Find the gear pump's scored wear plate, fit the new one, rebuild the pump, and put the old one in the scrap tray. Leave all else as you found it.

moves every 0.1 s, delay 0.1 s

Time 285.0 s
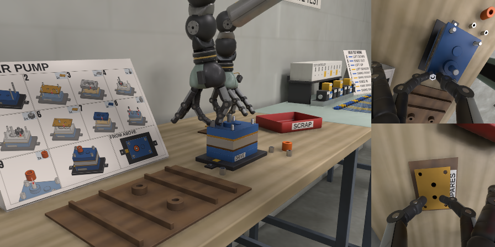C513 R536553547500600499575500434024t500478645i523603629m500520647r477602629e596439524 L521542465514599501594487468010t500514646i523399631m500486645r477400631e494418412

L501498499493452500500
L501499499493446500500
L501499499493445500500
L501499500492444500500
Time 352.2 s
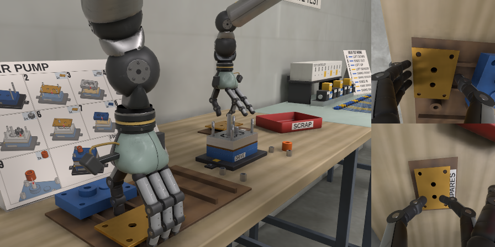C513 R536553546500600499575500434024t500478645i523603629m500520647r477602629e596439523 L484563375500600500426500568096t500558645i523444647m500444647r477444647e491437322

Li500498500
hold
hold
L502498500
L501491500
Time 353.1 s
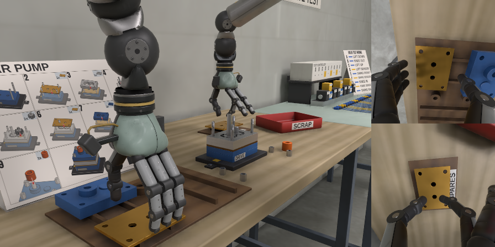C513 R536553546500600499575500434024t500478645i523603629m500520647r477602629e596439523 L483552375500600501426500568103t500561645i523441647m500441647r477441647e493433316

L504456510
L509459519
L514465526
L519475535
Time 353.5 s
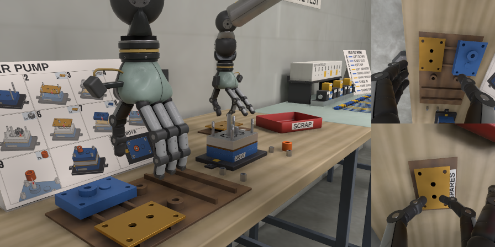C513 R536553546500600499575500434024t500478645i523603629m500520647r477602629e595439523 L487534383500600501426500568103t500561645i523441647m500441647r477441647e493429316

L522486540
L525494545e476501549
L527499546e477500555
L527499547
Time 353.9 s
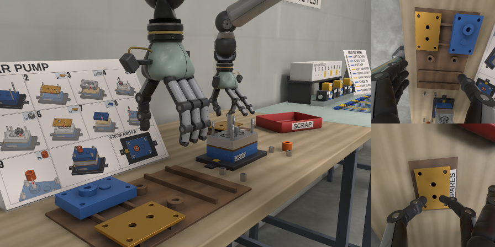C513 R536553546500600499575499434024t500478645i523603629m500520647r477602629e595439523 L497531402500600500426500568103t500561645i523441647m500441647r477441647e484429335

L526499547
L528498548500499500500
L529497547e495503564
L529499548500500500500e499495567
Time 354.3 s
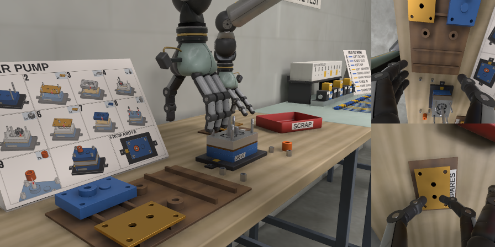C513 R536553547500600499575500434024t500478645i523603629m500520647r477602629e596439523 L509531423500600500426500567103t500561645i523441647m500441647r477441647e479431361

L527501549e504494566
L525500546
L525498544
L526499545
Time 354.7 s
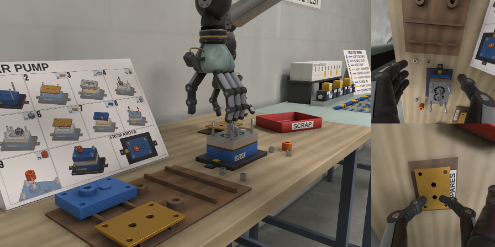C513 R536553547500600499575500434024t500478645i523603629m500520647r477602629e596439523 L520531444500600499426500567103t500561645i523441647m500441647r477441647e482430387

L527501546e521498556
L525500543500500501500e523491552
L522497539e523493544
L516497529
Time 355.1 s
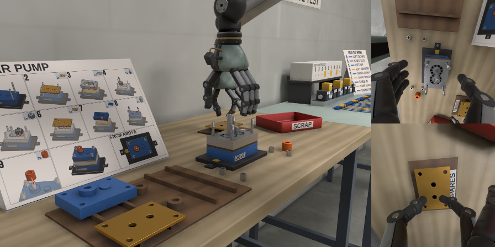C513 R537553547500600499575500434024t500478645i523603629m500520647r477602629e596439523 L530531463499600499426500567103t500561645i523441647m500441647r477441647e492428409

L512498521
L507501511
L503503505
L501504502
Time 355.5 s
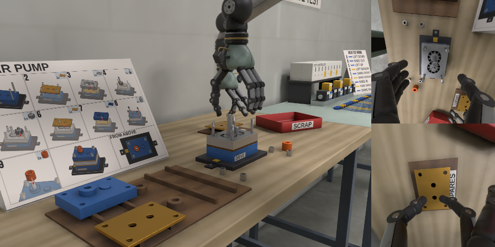C513 R537553547500600499575500434024t500478645i523603629m500520647r477602629e596439523 L534532470499600499426500567103t500561645i523441647m500441647r477441647e496429415

L500505500
L499504499
hold
L500500498
